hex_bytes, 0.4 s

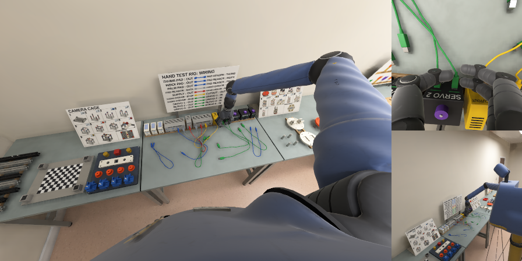R 233 842 712, 0 100 1, -97 0 -24, 12, tips 0 -18 158, 15 16 160, -15 17 160. Base. Head -12 52. Camera 888, 0 79 61, 100 0 0

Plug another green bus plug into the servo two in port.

80481A8037F681B85FEB18008008008008008008007F3805800800800800800
